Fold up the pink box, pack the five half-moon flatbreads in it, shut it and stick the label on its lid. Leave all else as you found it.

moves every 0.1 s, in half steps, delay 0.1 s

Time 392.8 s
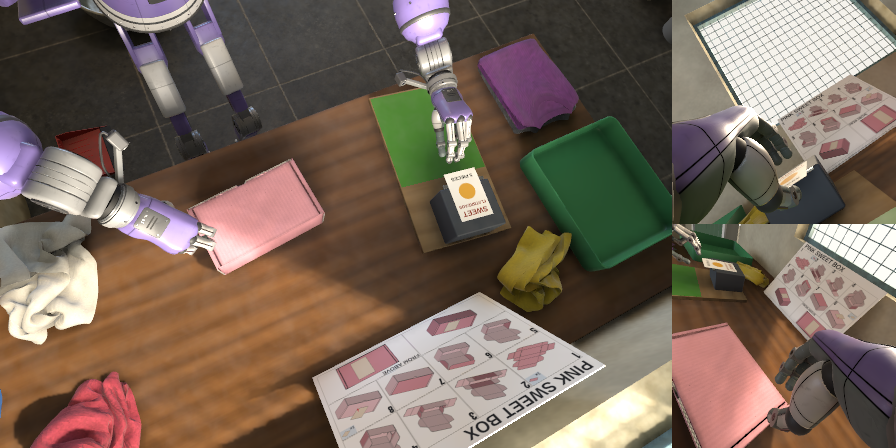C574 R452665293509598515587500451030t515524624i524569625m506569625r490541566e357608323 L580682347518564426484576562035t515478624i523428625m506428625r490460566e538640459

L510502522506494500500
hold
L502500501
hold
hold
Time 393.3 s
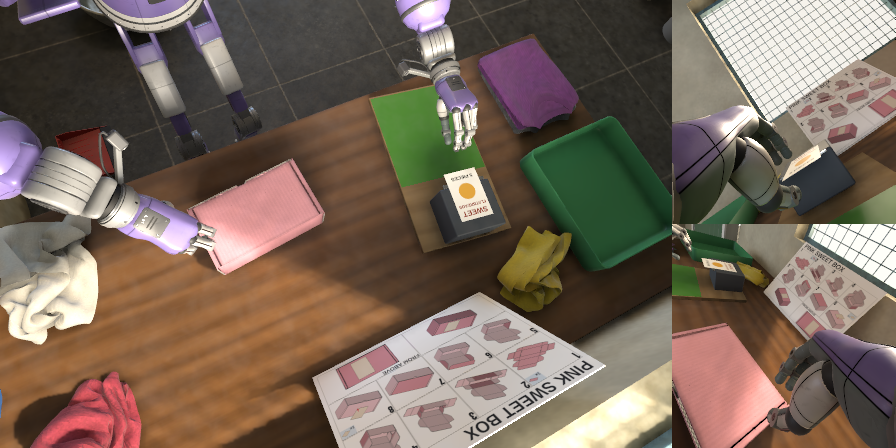C574 R452666293509598515587500451030t515524624i524569625m506569625r490541566e357608323 L582682352521567429481574564035t515478624i523428625m506428625r490460566e538639462

hold
hold
L498500499
hold
hold
L500498500
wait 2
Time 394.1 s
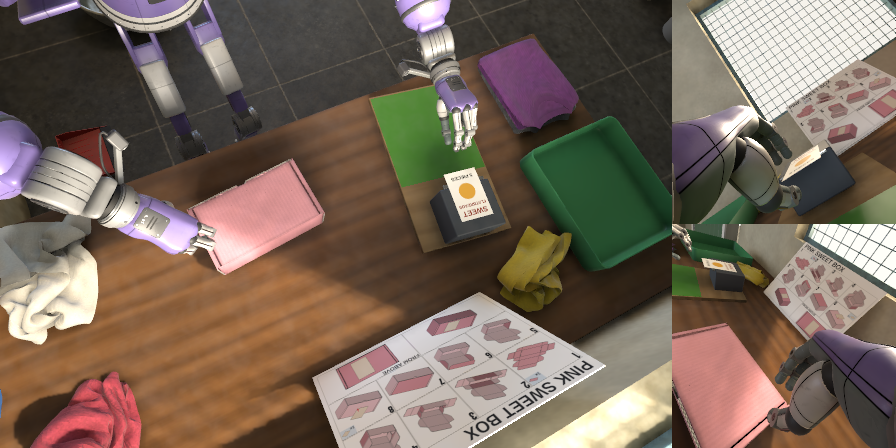C574 R452666293509598515587500451030t515524624i524569625m506569625r490541566e357608323 L582682351521567429481574564035t515478624i523428625m506428625r490460566e538639462

L504506480493498499500
L510514461489498498500
L512518452487498497500
L515514452487498497500
L514512459491498498500
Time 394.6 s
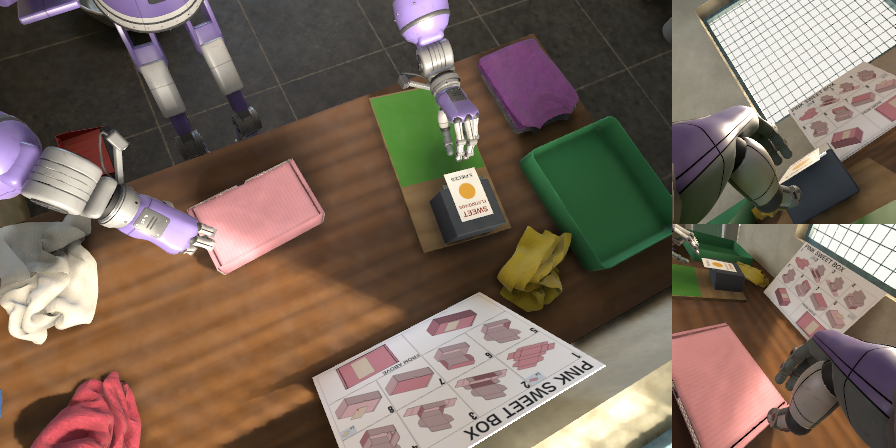C574 R452666293509598515587500451030t515524624i524569625m506569625r490541566e357608323 L584684343523561424482580558035t515478624i523428625m506428625r490460566e538647452

L510506467
L509506474
L510508477
L505506485
hold
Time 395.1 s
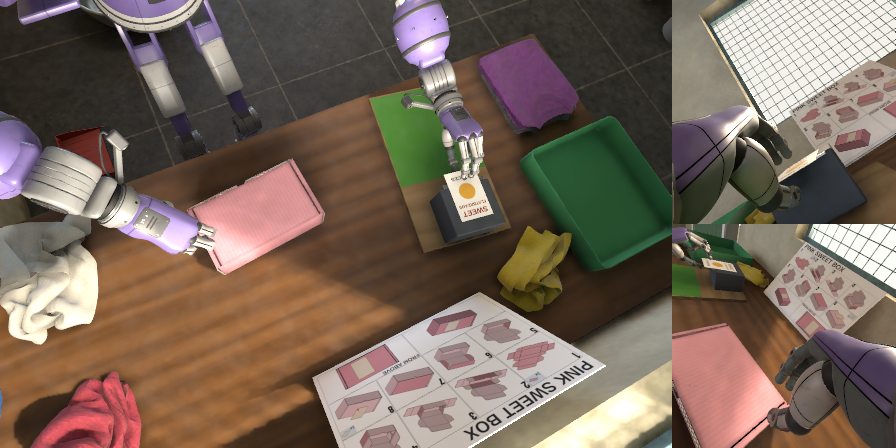C574 R452666293509598515587500451030t515524624i524569625m506569625r490541566e357608323 L587687335524559422482581556035t515478624i523428625m506428625r490460566e538650444

L500498500
Lt500498500i500502500m500503500
Lt500496500i500505500m500505500
hold
Lt500496500i500505500m500505500
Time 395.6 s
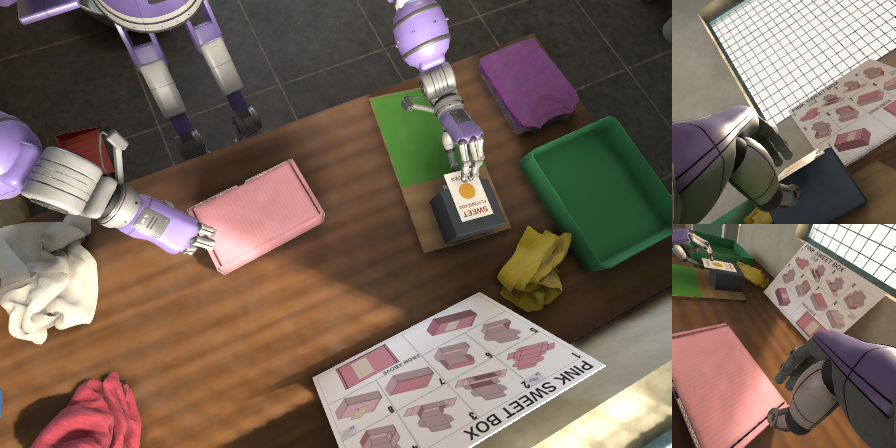C574 R452666293509598515587500451030t515524624i524569625m506569625r490541566e357608323 L587686335524559423482581556028t515475624i523432625m506432625r490460566e538650444

Li500505500m500505500
Lt500497500i500505500m500505500
Lt500497500i500505500m500505500
Lt500497500i500505500m500505500
Lt500497500i500505500m500505500
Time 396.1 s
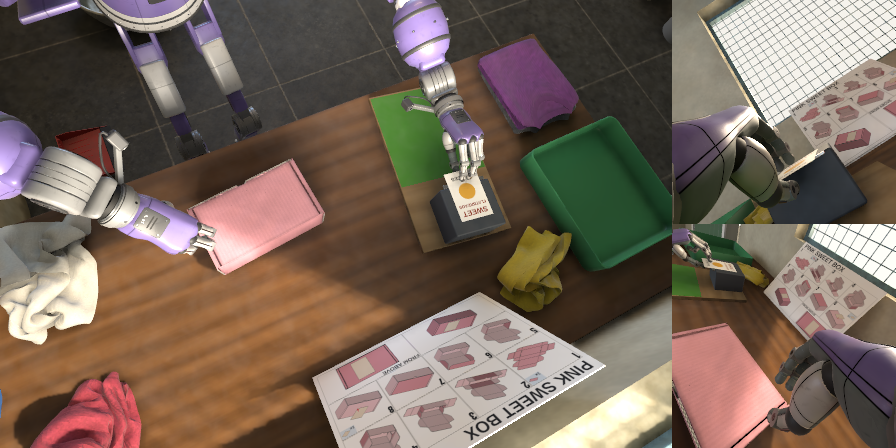C574 R452666293509598515587500451030t515524624i524569625m506569625r490541566e357608323 L587686335524559423482581556016t515471624i523440625m506440625r490460566e538650444

Lt500497500i500505500m500505500
Lt500496500i500505500m500505500
Li500505500m500505500
Lt500496500i500506500m500505500
Lt500496501
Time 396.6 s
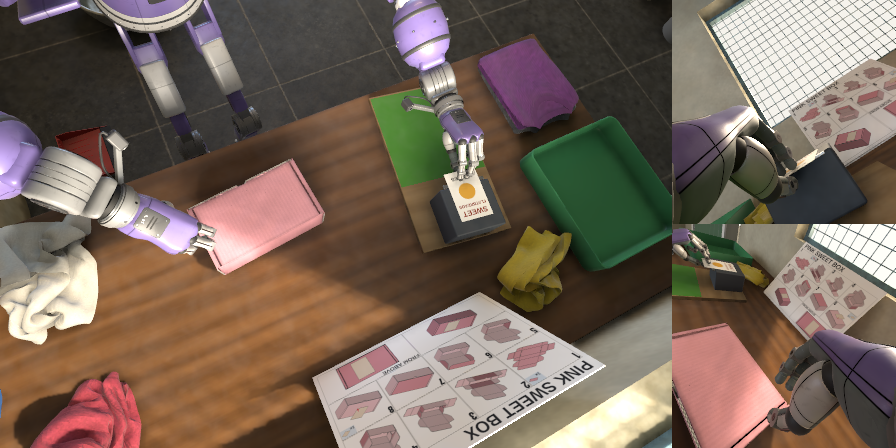C574 R452666293509598515587500451030t515524624i524569625m506569625r490541566e357608323 L587686335524558422482581556005t515467624i524447626m506446626r490460566e538650444

L500500500t500495500i500502499m500500499
L500490500t500498500i500502499m500502499
L500478500t500491497i499506498m499505498r500500499
L500472500i499507498m499506498r500500498
L500472503t501491497m500505498r500500497
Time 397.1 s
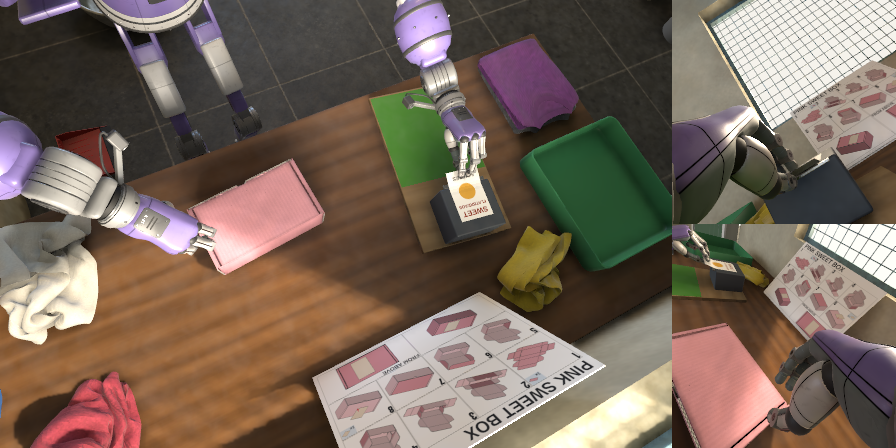C574 R452666293509598515587500451030t515524624i524569625m506569625r490541566e357608323 L587682335524558422482581556000t515463624i524450625m506450625r490460565e538649445

L500462506t501490497i498506498m500505498
L499452507t501490497r500499498
L498450506t501488496i498506498m499505498r500499498
L496452507t502487495i498507497m499506497
L497450510t502486495i498508497m499507497
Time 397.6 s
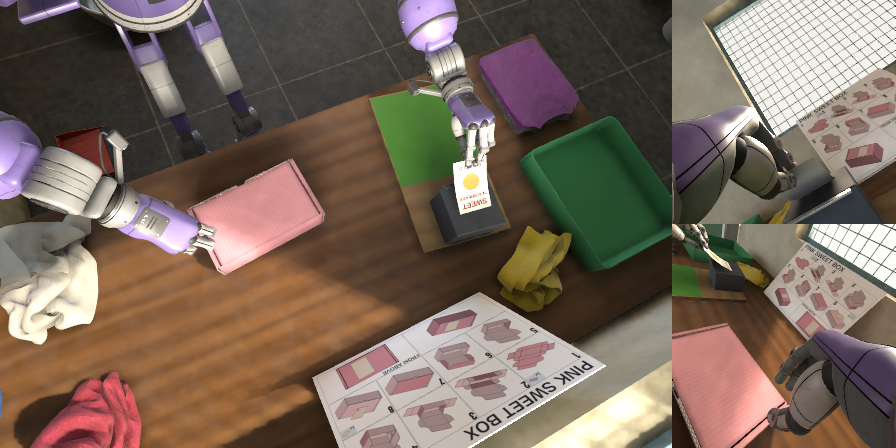C574 R452666293509598515587500451030t515524624i524569625m506569625r490541566e357608323 L586670336524559423482581556000t515462624i524452625m506451625r490459562e539643450

L497450510t502485495r500500499
L498448509t502484494i497508497m500508496
L498452509t502482494
L499472504t502481493i497508496m500508495r500500499
hold
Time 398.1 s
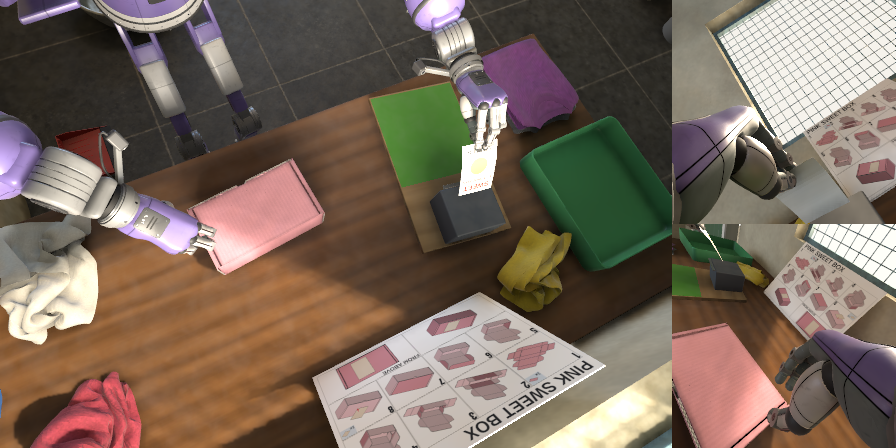C574 R452666293509598515587500451030t515524624i524569625m506569625r490541566e357608323 L586658339524559423482581556000t515462624i523452625m507451625r490459561e540638455

L498500499t503480492i497510496m498509495
Lt503479491i497511495m497510494
Rt500502501i500499501m500499501 L497500500
R501500498t500504500i500499500m500499500 L489500498500498500500t503477490i497512495m498511494r500499499e500500503
R504502498499498502500t500501500i500499500m500499500 L479498497e497510510
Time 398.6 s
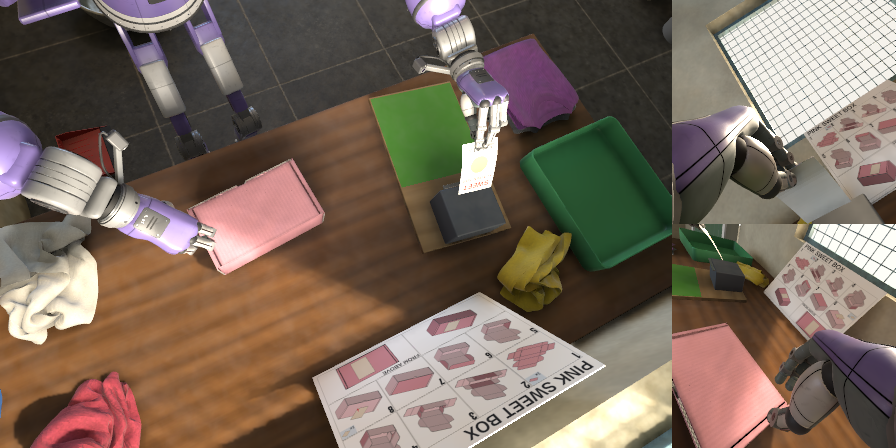C574 R452666293509598515587500451028t515526625i524568625m506569625r490541566e357608323 L585658338524559423482581556000t516462624i525452625m507451625r490459560e540638455

R504502498 L473498498500496500500t503475489i495512495m498512493e493524515
R504502498497498500500t500499500 L470498498t504474488r500500499e493522515
R504502498 L469498497501498498500t504472487i494512494m501513492e497506510
R504502498499498502500 L470496495500496497500e502488504
R505502497499498502500t500501500 L460498495498494499500t504471485i494513493m499514491r500500499
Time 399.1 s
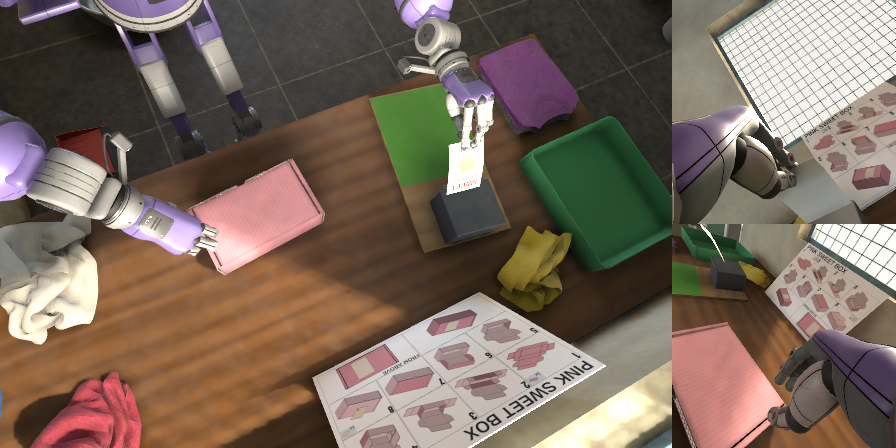C574 R453666293508599514588500452027t515526624i524568625m506568625r490541566e359608323 L577657338527558423480581555000t515461624i522451625m506452625r490458558e539640458

R510504495497496500500t500506499i500498500m500497500r500500499 L436500492500492500500t504471485i496517492
R514506493497494500500t500503500r500499500 L413502491502490501500
R515506492496494502500t501507498i499497499m500497499r500500499 L404500492502486501500t503470485i496519491m498514491r500499499
R516506493496494502500t500499500i500500501m500499500r500500501 L404498492502486501500t503468484
R516504493496494502500t500501500i500499500m500499500e521494497 L404496492500488500500t503467483m498515490
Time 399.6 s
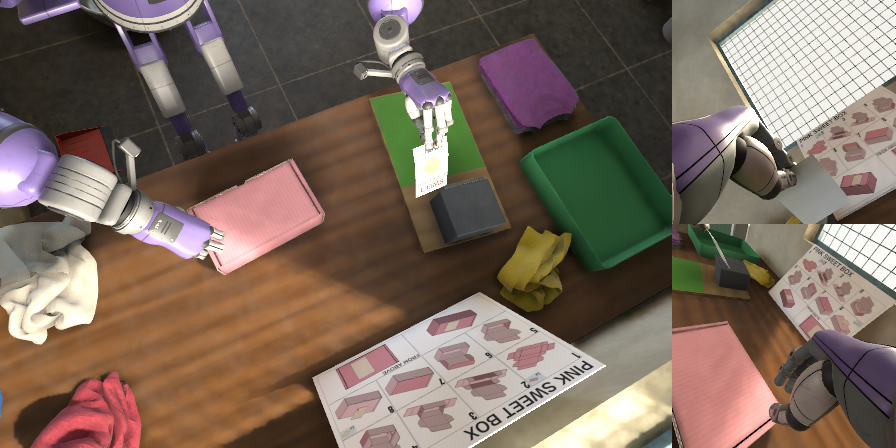C574 R457667291506599511590500457019t516531623i523565625m506565624r490540565e363609321 L555657336535559427474581553000t516461624i523452625m506452624r490457557e539637458

R515506495496494502500t501508498i500496499m500495499r500500499 L404496489500490500500t504466482i494518491r500500499
R514506493496494502500t500500501i500497500m500498501r500499500 L405500485500490500500
R514506493496494502500t500504499i500497499m500498499r500500499 L406502480501492498500
R514506493496494502500t499495502i500502501m500501501r500500501 L408506479500494500500
R514504493497494500500t499501501i500497500m500497500 L408510479500496500500
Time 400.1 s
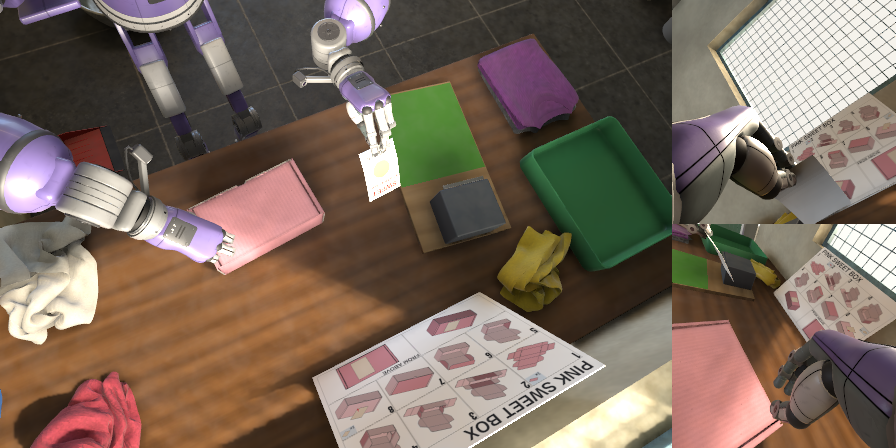C574 R460669289503600508593500462013t516534623i523562625m506562624r490540566e368609321 L529657332541559430470581550000t516461624i524452625m506452625r490457556e539645444

R514504493497494500500t500506498i500497499m500496499r500500499 L406514475e485538419
R514504493494494500500t500500501i500500501m500500501r500500501 L404518470t504465481m498516489
R514506493494494500500t500500501i500499500m500500501r500500501 L412518467
R515504492496494502500t501507498i499497499m500497499r500500499 L412518467
R515504492496494502500t500501500i500499500m500499500r500500499 L411514469
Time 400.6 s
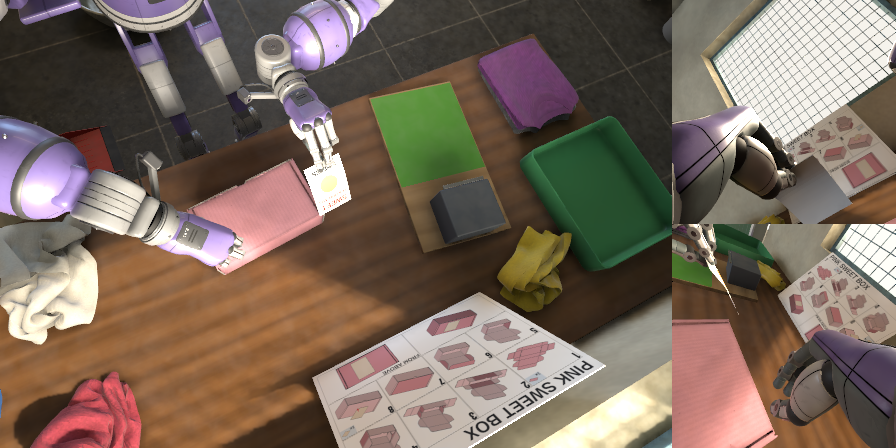C574 R464670287502600504595499468010t515535624i523560625m506560625r490540566e372611320 L504662324541559430470581550000t516461624i524452625m506452625r490457556e532657421

R515504492496492502500t500503500i500497501m500496500 L407514467e449534415
R514506493496494502500r500500501 L410514467e446528419
R515506495496494502500t500502501i500495500m500495500 L408514469e435538428
R515506492496494502500t500504500i500494499m500495500 L411516471e421558448
R512504495497494500500t500505500i500494500m500495500 L425514477e424562466
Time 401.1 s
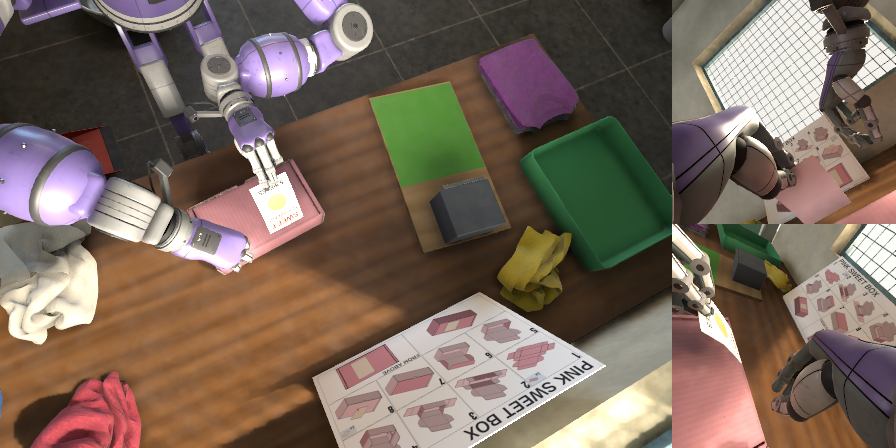C574 R468672285500600501597500474001t515539625i523555625m506554625r490540566e378613319 L479666315541559431470581550000t516461624i524452625m506452624r490457556e515668401

R507502498t500503499i500498500m500499500 L458508488e455536485
Rt501514495i499493498m499494497r500500498
Rt503527488i497487494m499487493r500500497 L500500500
Rt505536479i495481490m498482489r500500497
Ri495482491r500500497
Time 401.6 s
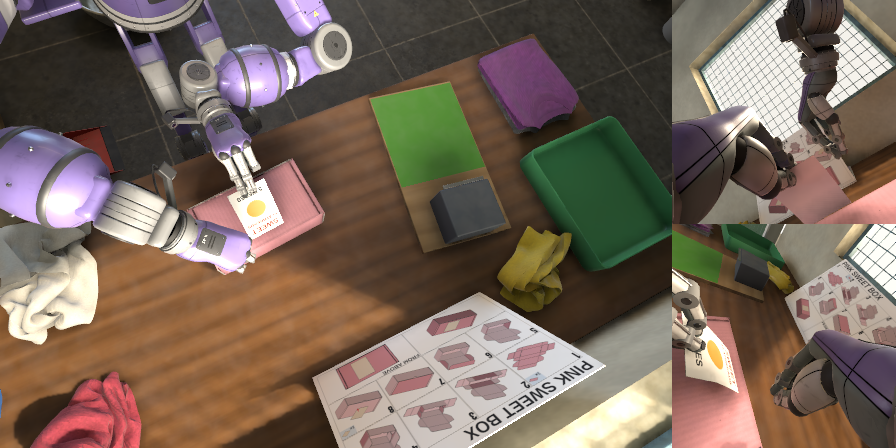C574 R469672285500600500597500475000t516546623i524551625m508550624r490540564e379613319 L473667314541559430470581550000t516461624i524452625m506452624r490457556e509673399

Rt504533480r500500497
R498498499t504531481r500500497
Rr500500497
Rr500501497
Rr500501497
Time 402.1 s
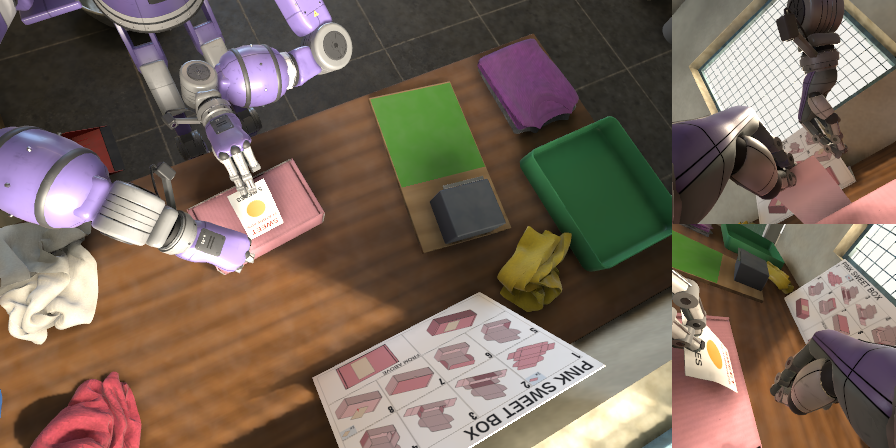C574 R469672284500600500597500475000t516548622i524551625m506549624r490540559e378613319 L473667314541559430470581550000t516461624i524453625m506452624r490457556e509673399

hold
Rr500501498
L505504494
Rr500501499 L512508486
R505506507r500501499 L505516497t503466482
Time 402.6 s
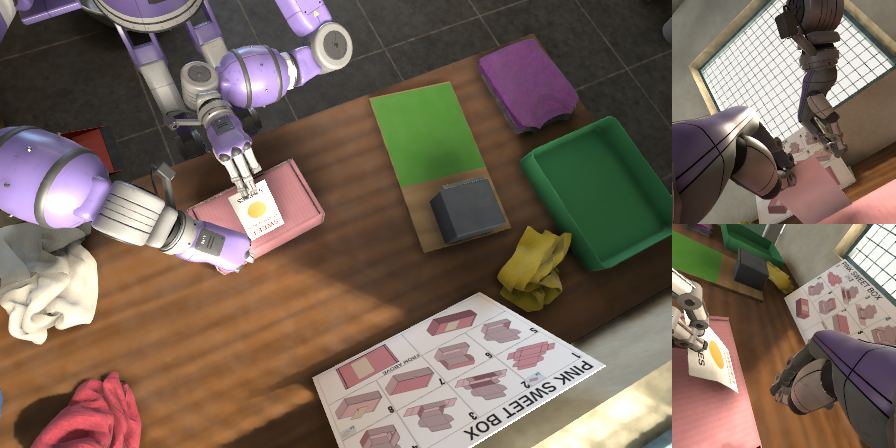C574 R469672284500600500597500475000t516548622i524551625m506549624r490542556e378613319 L474667312541559430470581550000t516461624i524453625m506452624r490457556e509673400

R510510513 L494524513496500499500
R514512517 L487528521494500498500
R514512517 L487530521494500495500
R513512516 L489532519494500495500
R514512517 L488532516493500496500
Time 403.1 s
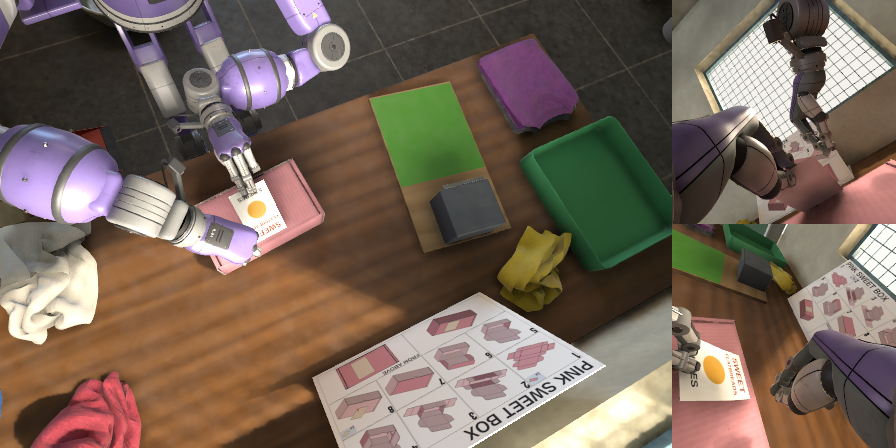C574 R472675288500600500597500475000t516548622i524551625m506549624r490543555e380614319 L472675317543554428472584546000t515462624i524453625m506452624r490457556e508677404

R513512519 L487534515493500496500
R513514519e509492502 L488534514494500498500
R509508511 L492522509497500497500
hold
hold
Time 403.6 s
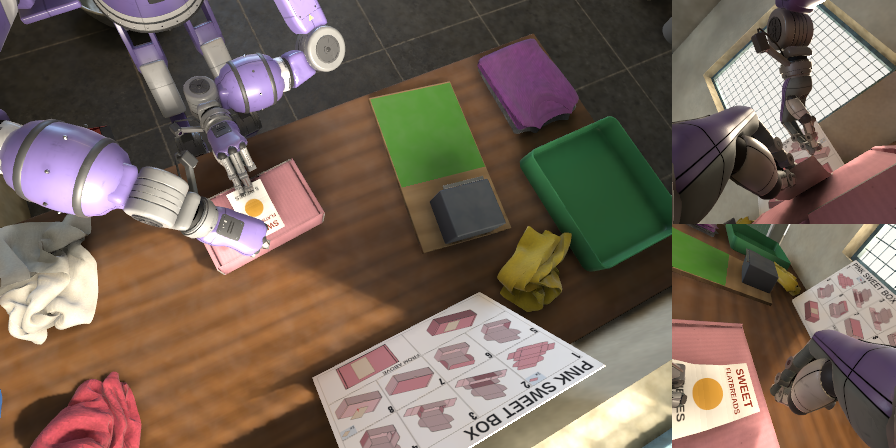C574 R475677292500600500597500475000t516548622i524551625m506549624r490543555e382613319 L469681320544550425474587543000t515462624i524453625m506452624r490457556e506680406

hold
R510514519
R518528537
R520536541
R515536531
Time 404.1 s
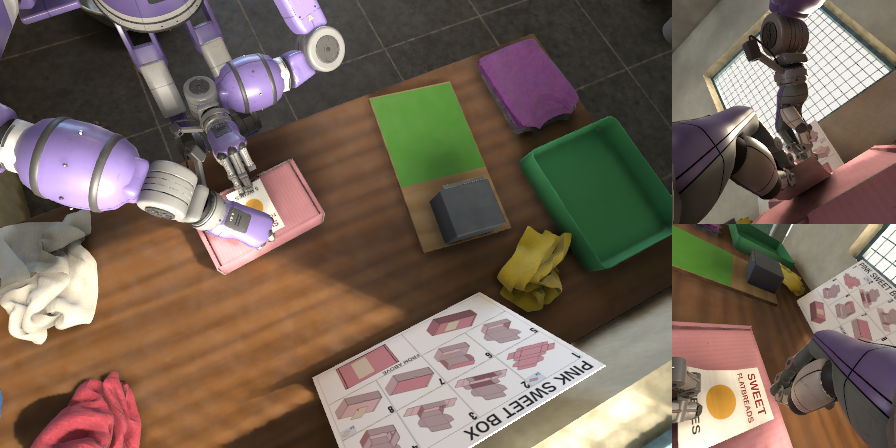C574 R478682298500600500597500475000t516548622i524551625m506549624r490543555e385613319 L469681320544550426474587543000t515462624i524453625m506452624r490457556e506680406

R510530519
R503518505
R500514500
R498514499
hold
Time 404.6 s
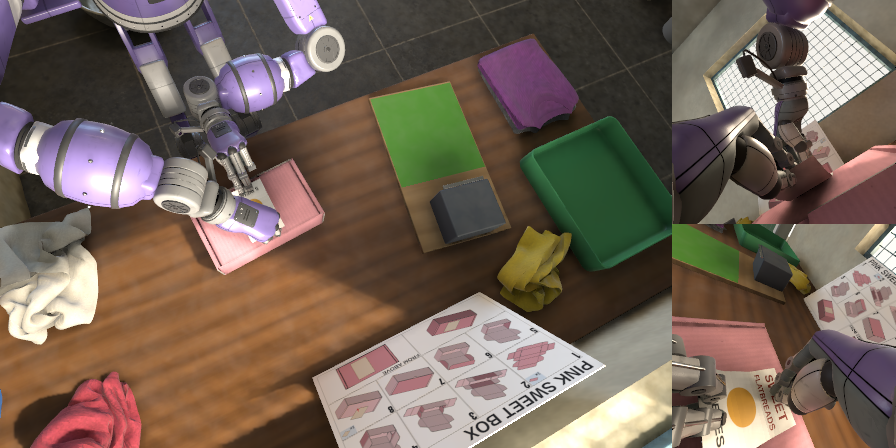C574 R479688300501600500597499475000t516548622i524551625m506549624r490543555e386615319 L469681320544550426474587543000t515462624i524453625m506452624r490457556e506680406

R498506499
hold
hold
L502500501t501482493i496509496m499509495
L503498500t499500500i500499500m500501500
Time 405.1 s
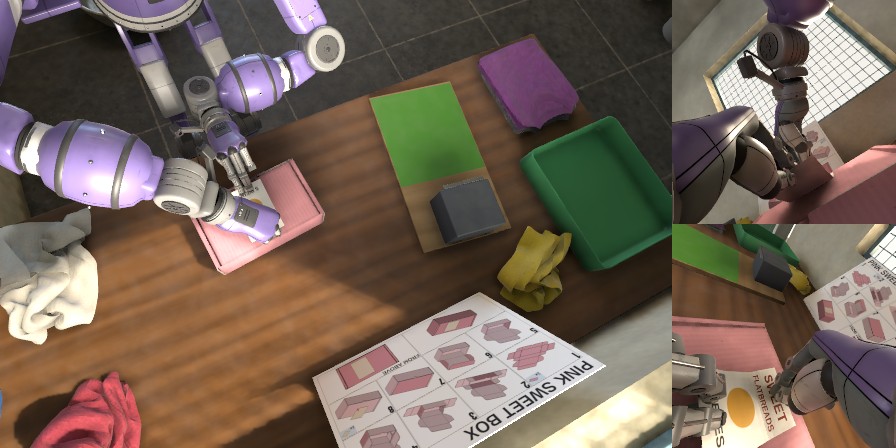C574 R479688300501600500597499475000t516548622i524551625m506549624r490543555e386615319 L469681320544550425474587543000t515462624i524452625m507452625r490457556e506680406

L503496500t500501500m500499500
L502496501t500502500i501499501m499498500
L495494509t500502499i500498500m500498499e503498497
L490492518i500498501m500497500e500500497
L486490522t499506499i500488501m500489500r500501504e499504502
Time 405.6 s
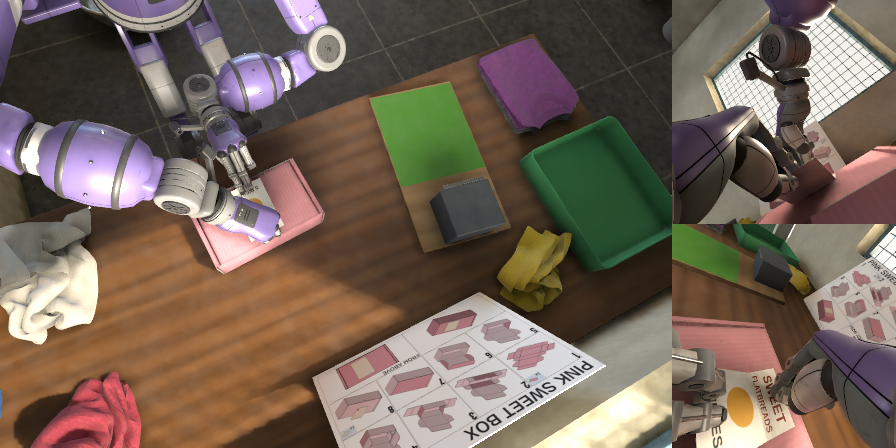C574 R479687300501600500597499475000t516548622i524550625m506549624r490543555e386615319 L469680321544550426474587543002t516467624i523452625m507449624r490457556e507680406

L492486525502500501500t499502500i501490501m499494501r500501505e502502504
L522472527506500505500t499507500i500487500m499490500r500502506e525488514
L556458527512500508500t499512500i500488499m500489500r500501505e552472529
L577460524510500506500t499514499i500489499m500489500r500501504e564462539
L585468518507500504500t499512500r500501503
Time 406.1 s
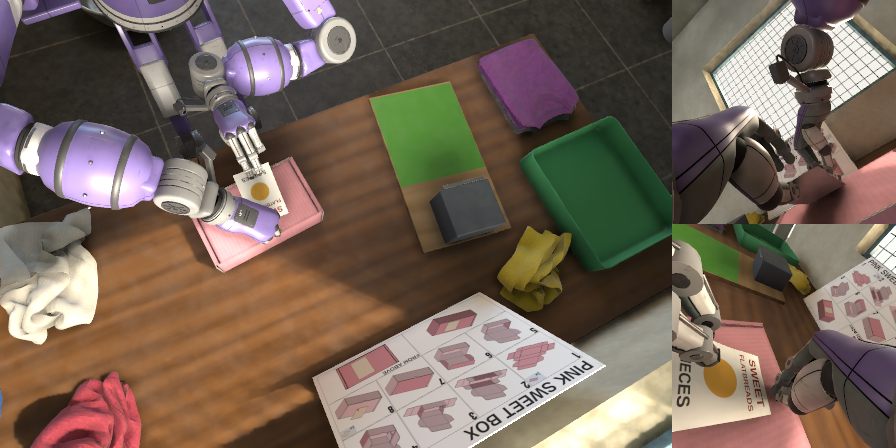C574 R479688300501600500597499475000t516548622i524550625m506549624r490543555e386615319 L478672328542556429471583548031t514480624i524433625m506434625r490459564e516675412

L587476512506500502500t500507500
L587478512505500504500t500503500r500500501
L589480513505500504500t501500500
L590480514505500504500t501498500
L592482513504500501500t501497500e545440567
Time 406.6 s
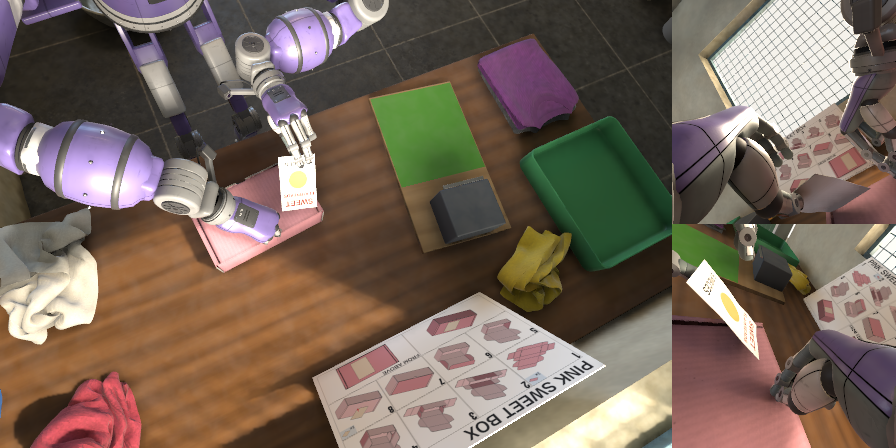C574 R479688300501600500597499475000t516548622i524551625m506549624r490543555e386616319 L502666332540561432468579552040t515486624i524430625m506431625r490460566e531663429

Re504492501 L592482513504500501500t500496500e538438567
L593480514505500504500t500496500e529438567
L585480515505500504500t500496501
L552488510t500496501
L516496503
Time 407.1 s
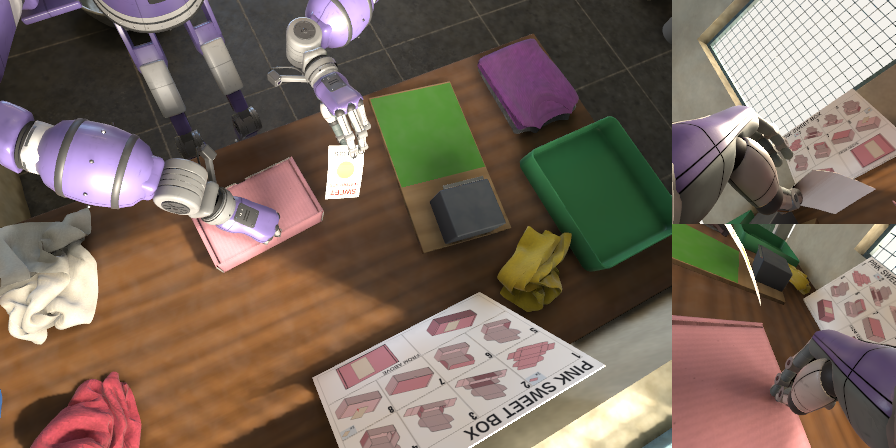C574 R479688300501600500597499475000t515548622i524551625m506549624r490543555e387614319 L524662336539564434467577555035t515480624i524430625m506431625r490460566e538648445

L501500498
hold
hold
hold
hold
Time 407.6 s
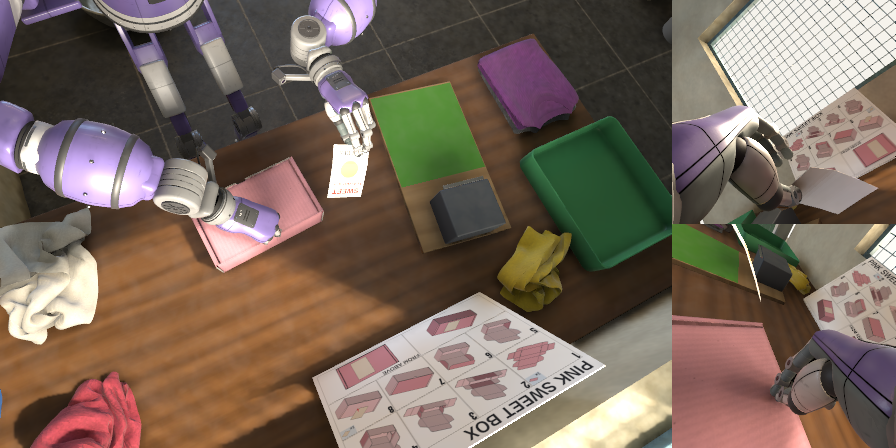C574 R479688300501600500597499475000t516548622i524551625m506549624r490543555e387614319 L524662335539564434467577555033t515478625i524430625m506431625r490460566e538648445

hold
Lt500501499
R499500502
R499482502
R497464497499498502500t504530482m498485491 L494500498500498500500t500501500
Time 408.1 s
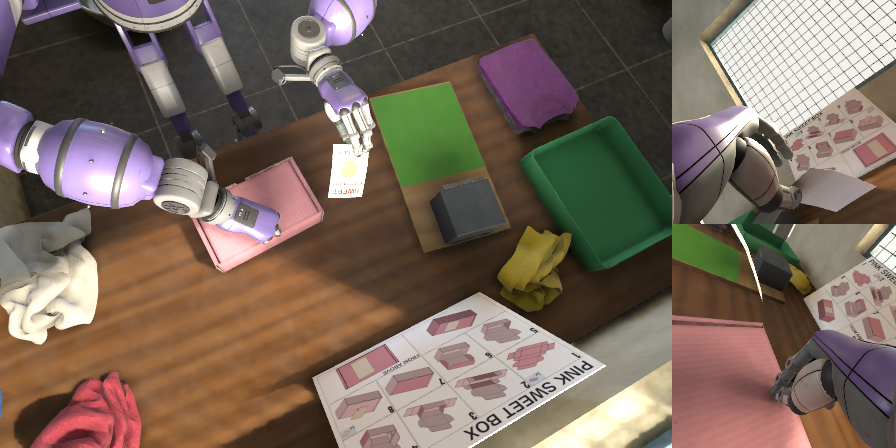C574 R479686300500600500597500475000t516548622i524551625m506549624r490543555e386614319 L524662335539564434467577555034t515479624i524430625m506431625r490460566e538648445

R492466491500490500500t503517490i497492495m499494495r500499503 L469496487501494496500
R486482485500482500500t500494500i499506499m500508500r500498507 L443492472504490493500
R483490483500478500500t499479503i501513501m500514501r500499507 L432490465505486491500
R483488483500476500500t499479503i501512501m500516502r500500506 L431490467505486491500
R482488484500478500500i500510501r500499505 L434492470504488493500
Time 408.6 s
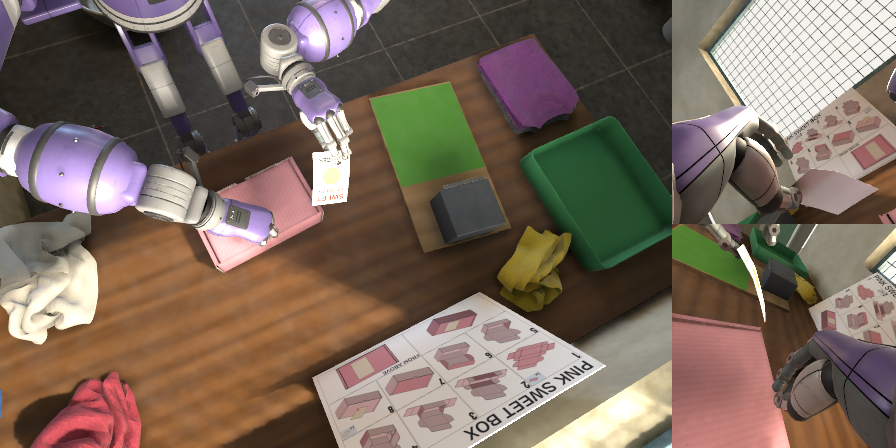C574 R476680297500600500600500491013t515534624i524562626m506561625r490541563e382617319 L510660329549564440466577554034t515480624i524430625m506431625r490460566e533657424

R482488484500478500500 L434494470504488493500e440546407
R480490486500478500500 L434496467504486493500t500500501e427558413
R482490487500476500500 L432502463505486491500e413560420
R482490487500476500500 L433504464505486491500e410554430
R480490486502478501500 L434506467504486493500e405550439
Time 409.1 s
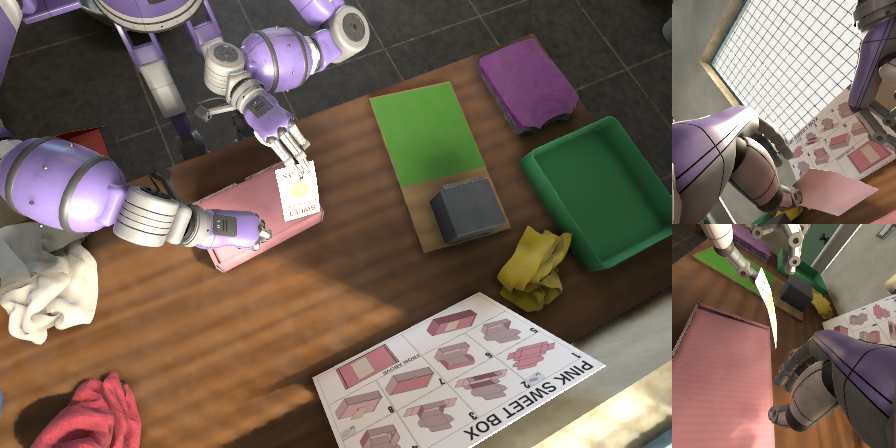C574 R471677293501600500599499513025t515527624i523567626m506567625r490540566e381621318 L492659320560562449465577553035t515480625i524430625m506431625r490460566e513671402

R479492487502478501500 L434506470504488493500e403542451
R481488489500478500500 L432506468505488491500e399536458
R481490489500478500500 L434508470502488491500e406524462
R484492491500480500500 L441510473502490491500e418514469
R491494495500488500500 L465506483502494494500t500500499e451506484
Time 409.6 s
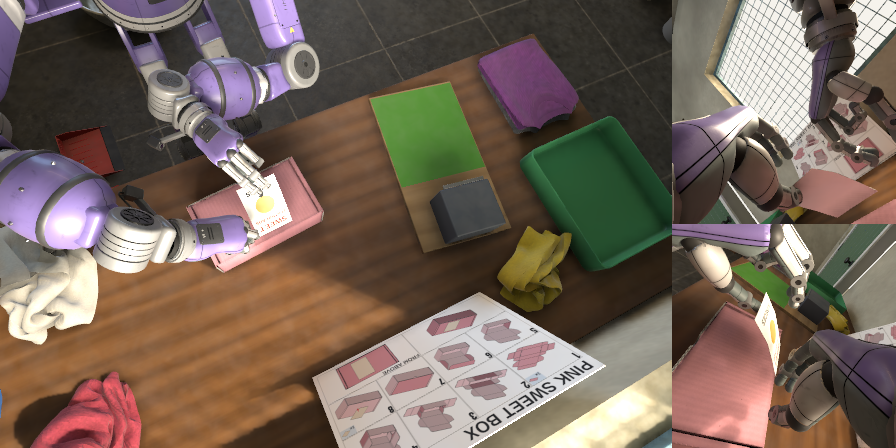C574 R465675290500600500594499533025t515527624i523567626m506567625r490540566e382623318 L475661312570559459465578552034t515480625i524430625m506431625r490460566e487679390

hold
hold
L502500501
hold
hold
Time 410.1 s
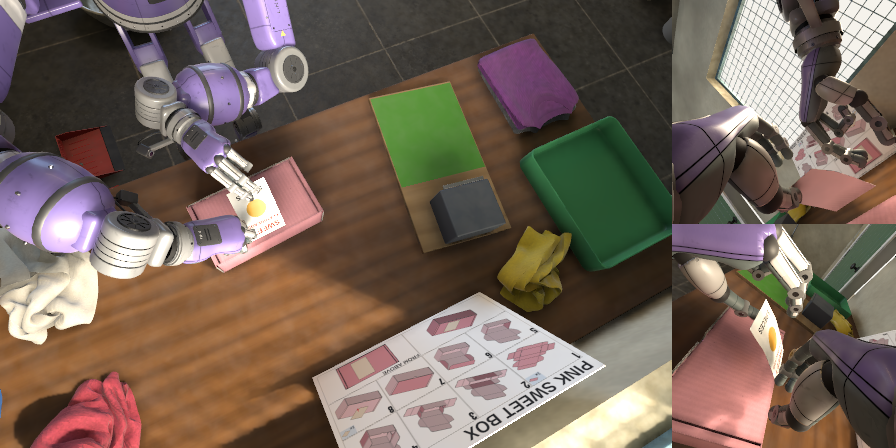C574 R465674290501600500594499535025t515527624i523567626m506567625r490540566e382623318 L474661312571558460465578552034t515480624i524430625m506431625r490460566e485680390

L499506502
L500516503
L500522503
L497524503
R502502504500498500500 L495524506
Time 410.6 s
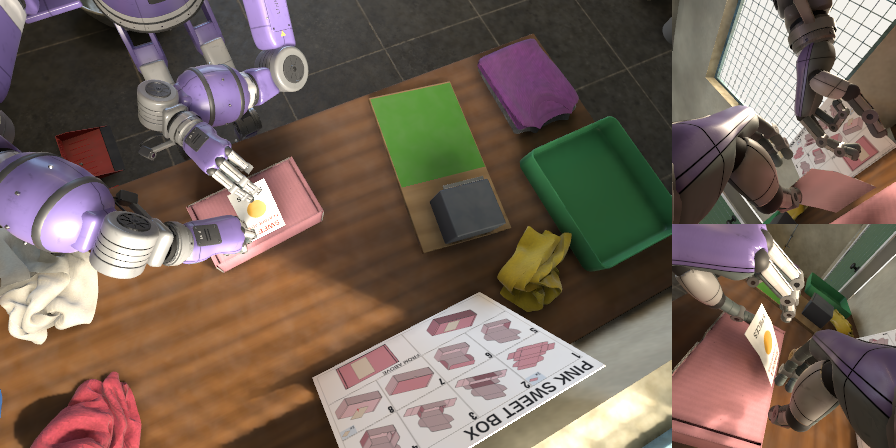C574 R465674290500600500594499535025t515527624i523567626m506567625r490540566e382623318 L474665312571558460465578552034t515480624i524430625m506431625r490460566e485681391

R504506511500494500500 L492522512
R507508516499492502500 L490524515t500499501
R510510516500494500500 L490526515
R510510516500494500500 L493526515497500500500e488524524
R510510516500492500500 L494526513e485526527
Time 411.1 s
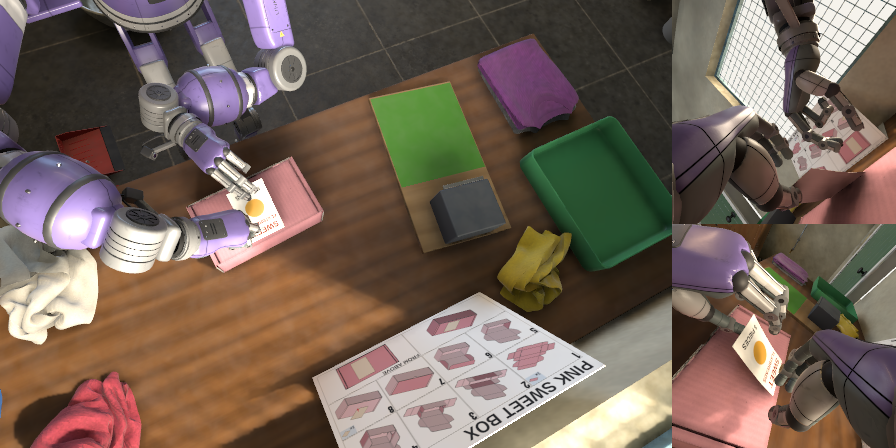C574 R467676293500600500592500540025t515527624i523567626m506567625r490540566e383624318 L471672316571558460465578551034t515479625i524430625m506431625r490460566e483686396

R510508516500492500500 L492528512498500499500
R510508516500494500500 L494528510497500497500t500501500
R508508518500494500500 L495530509
R508508518500492500500 L496528507498500499500
R505506512500494500500 L496520505
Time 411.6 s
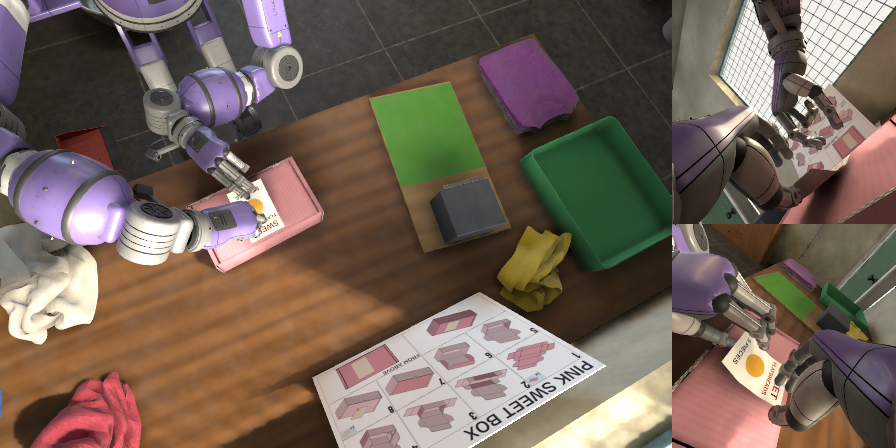C574 R469679298500600500589500546025t515527624i523567626m506567625r490540566e385625318 L470680319571556458466580550034t515480625i524430625m506431625r490460566e482690401

L499510502
R500500500
hold
Lt500501499
hold
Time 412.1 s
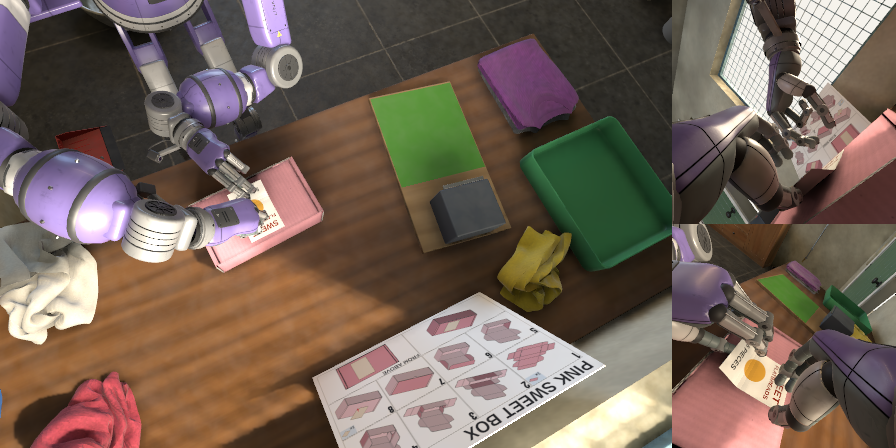C574 R470679299500600500588500547025t515527624i523567626m506567625r490540566e385625318 L470681319571556458466580550035t515480625i524430625m506431625r490460566e481690401

hold
R502500501
hold
hold
R503502503 Lt500499500
